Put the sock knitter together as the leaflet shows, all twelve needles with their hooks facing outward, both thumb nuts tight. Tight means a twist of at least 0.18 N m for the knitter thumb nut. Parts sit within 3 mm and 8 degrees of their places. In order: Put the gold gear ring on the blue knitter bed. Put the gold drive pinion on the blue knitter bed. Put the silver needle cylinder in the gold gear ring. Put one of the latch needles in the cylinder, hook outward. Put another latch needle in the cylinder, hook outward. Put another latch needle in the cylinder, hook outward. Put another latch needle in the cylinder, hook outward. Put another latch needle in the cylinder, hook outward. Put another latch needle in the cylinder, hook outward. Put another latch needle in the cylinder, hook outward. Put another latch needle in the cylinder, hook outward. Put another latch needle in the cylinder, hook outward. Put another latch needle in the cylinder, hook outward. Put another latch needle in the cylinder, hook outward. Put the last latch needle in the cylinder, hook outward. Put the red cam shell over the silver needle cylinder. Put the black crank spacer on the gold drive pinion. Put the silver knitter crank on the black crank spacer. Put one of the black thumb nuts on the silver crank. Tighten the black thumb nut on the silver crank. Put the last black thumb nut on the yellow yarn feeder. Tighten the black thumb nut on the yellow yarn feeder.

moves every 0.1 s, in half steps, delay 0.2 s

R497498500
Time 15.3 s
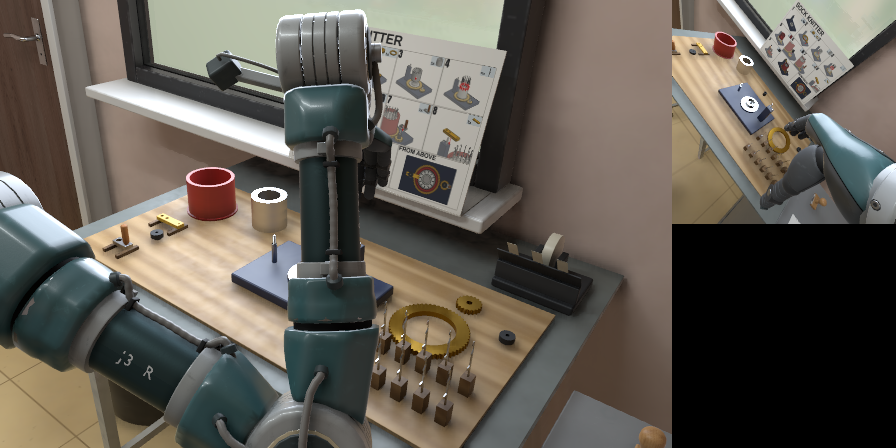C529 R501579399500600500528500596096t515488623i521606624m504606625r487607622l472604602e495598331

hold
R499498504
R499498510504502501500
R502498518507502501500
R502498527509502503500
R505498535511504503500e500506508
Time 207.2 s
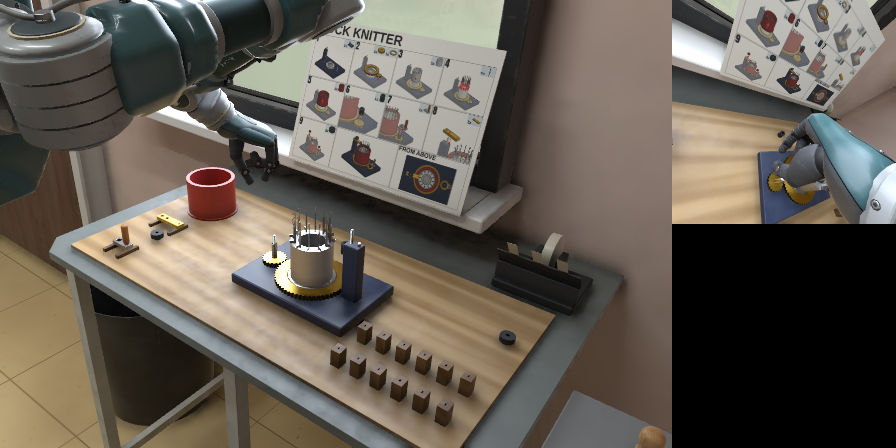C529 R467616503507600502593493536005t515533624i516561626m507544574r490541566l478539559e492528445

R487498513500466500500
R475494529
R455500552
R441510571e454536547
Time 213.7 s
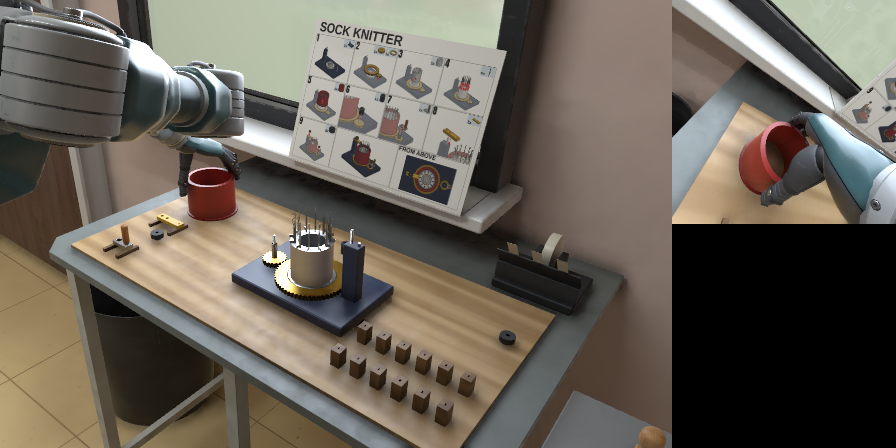C529 R433641547505600505572493569096t515491624i521616618m504614621r487610620l472606601e455569459

Rt500506501
Rt500499500
Rm501500500
hold
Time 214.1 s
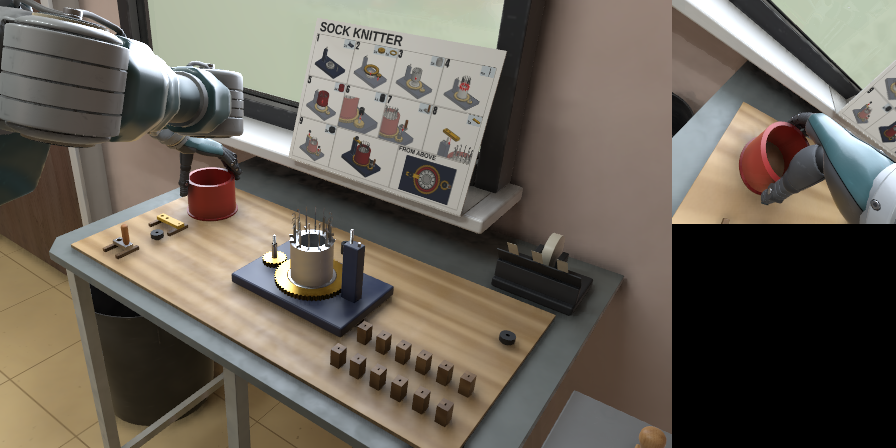C529 R433641547505600505572493569096t515495625i521617618m504615621r487610620l472607601e455569459

Rt500501500
Rt500505500
Rt500504500
Rt500497499
Rt500493499
hold
Rt500499500
Rt500503501
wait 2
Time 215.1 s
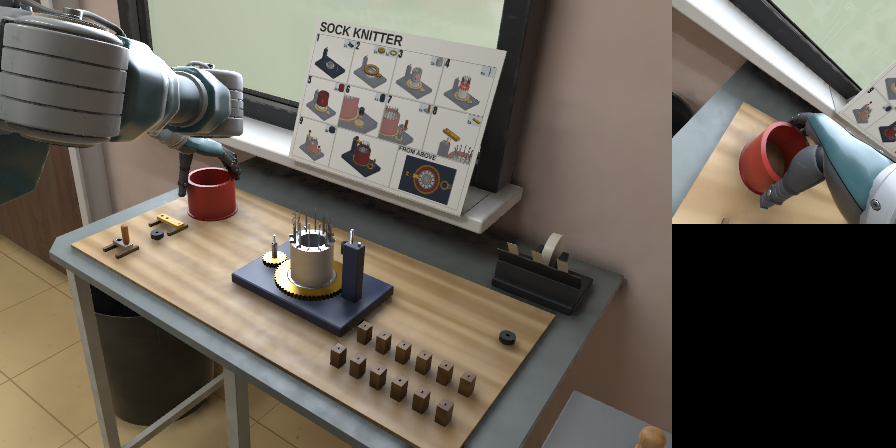C529 R433641547505600505572493569096t515489623i521617618m504615621r487610620l472607601e455569459

Rt500503500
Rt500505500m499500500
Rt500503500
Rt500496499
Rt500493499
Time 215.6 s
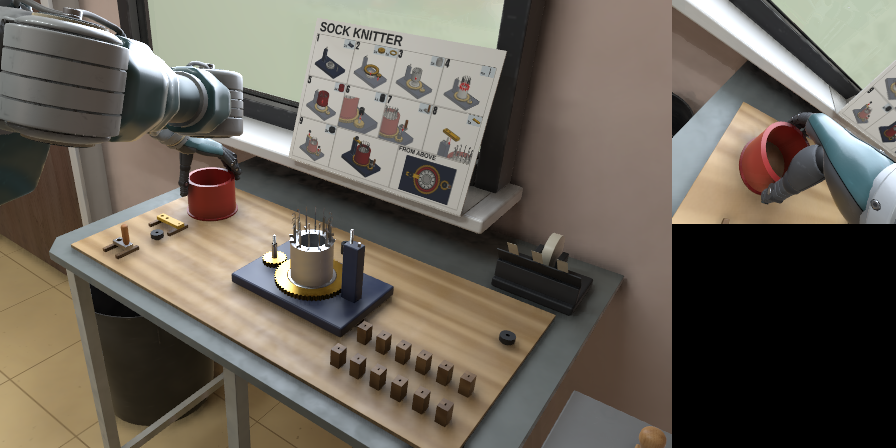C529 R433641547505600505572493569096t515494624i521617618m504615621r487610620l472607601e455569459

hold
Rt500499500
Rt500502501
hold
hold
Rt500501500
hold
hold
Rt500499500
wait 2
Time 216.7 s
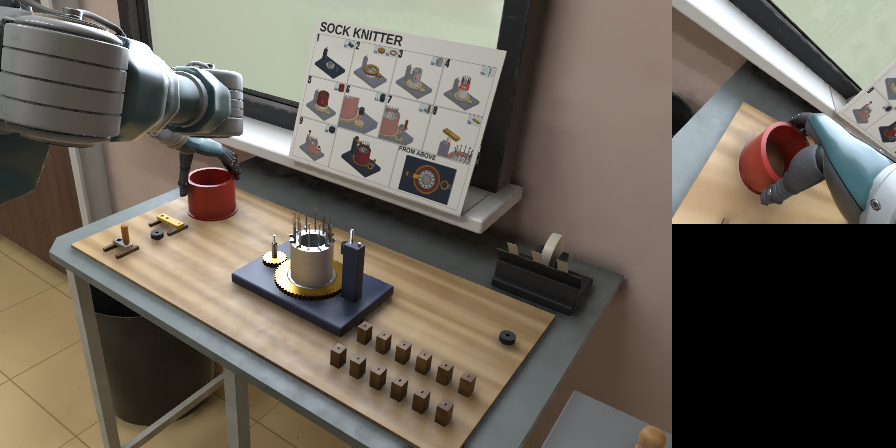C529 R433641547505600505572493569096t515491624i521617618m504615621r487610620l472607601e455569459

Rt500501500
Rt500506500
Rt500503500
Rt500498500
Rt500493499
Rt500495499
Rt500501500
hold
Rt500501500
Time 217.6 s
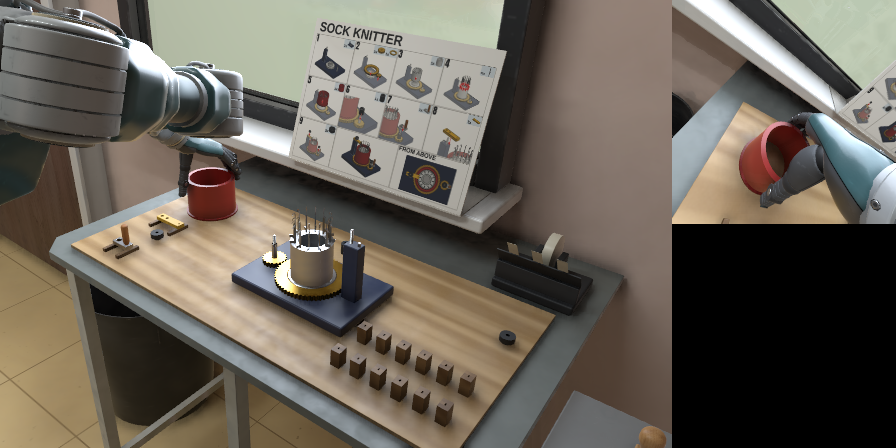C529 R433641547505600505572493569096t515489623i521617618m504615621r487610620l472607601e455569459

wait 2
Rt500499500
hold
Rt500501500i500495502m500498500
Rt500512502i500490504m500495501r500498501
Rt500525503i500485506m500492502r500496501
Rt501529502i500483505m500491502r500495501
Rr500498500
Ri499485504r500497501
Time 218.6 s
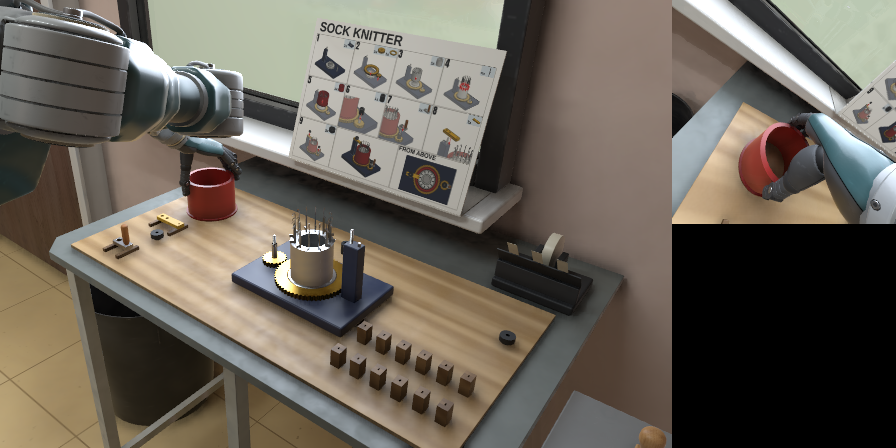C529 R433641547505600505572493569096t515498625i521613620m504612621r487608621l472607601e455569459

Rr500502500
Rr501498501
Rt500529502i499480507m501487504r501496501l500497502
R499496497
R499482497
R500462496
R509438486t501531501m500488502r500498501l500499501
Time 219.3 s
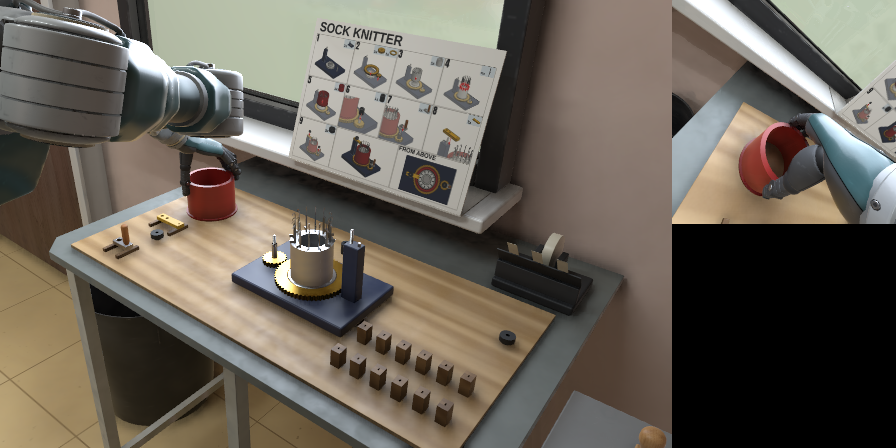C529 R433641547505600505572493569096t515498626i522613620m504612622r487608621l472605602e455569459

R517422473500502500500r500494502
R538426451500504500500
R553434432500504500500e597474469
R564442417500506500500t498530501i498479505r501496501l500501500
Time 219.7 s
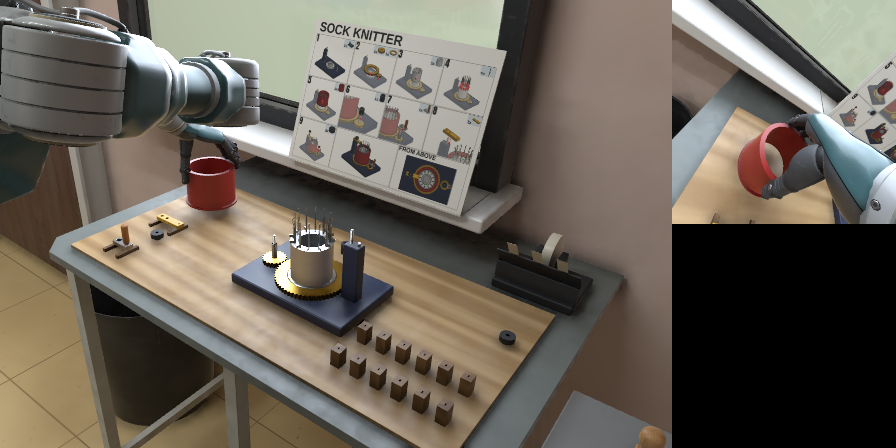C529 R435631544505600505572493569096t517498626i522612621m504611623r487607621l472603603e463563459

R566442414500506500500
R567444412498506499500
R564446413498506499500t498531501i498481505m502489501r502496501l500499500
R562446413498506499500
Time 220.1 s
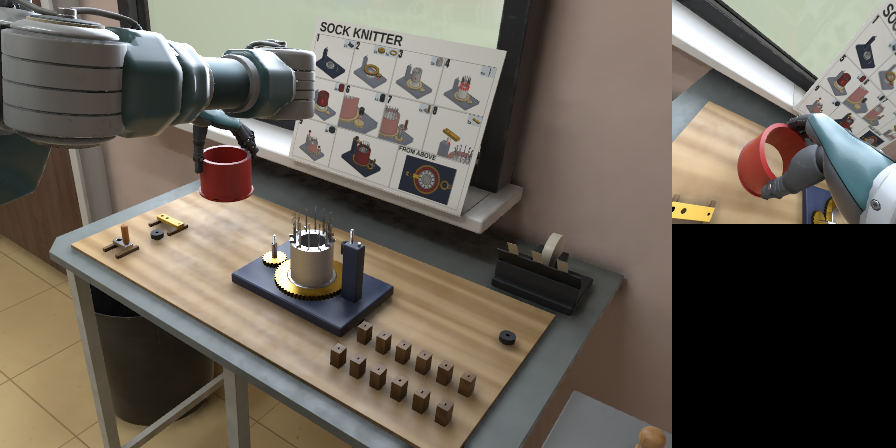C529 R447619529505600505575493566096t517497626i522612621m503611623r487606621l472603603e483558451

R562444413498506499500
R562444413498506499500
R563446415499506502500
R564450413499506502500
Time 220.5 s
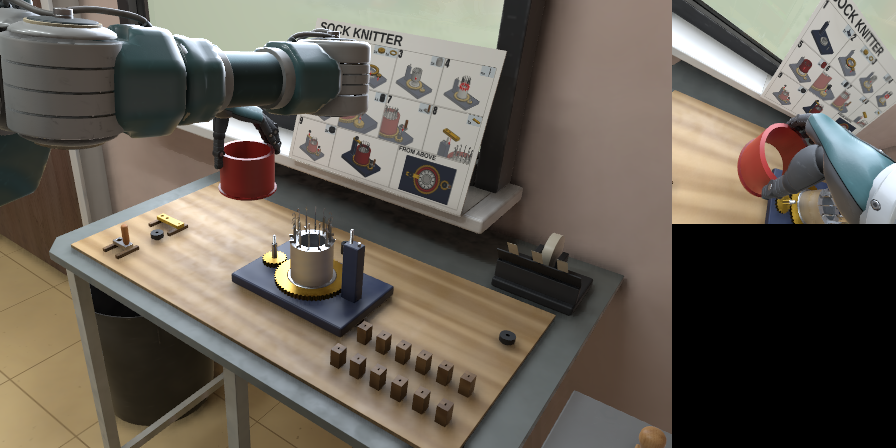C529 R460609511505600505577493563096t516498626i522612621m504611623r487607621l473599605e500551438

R564452413498506499500
R564462410498506499500
R564474413498506499500
R560488420498506499500
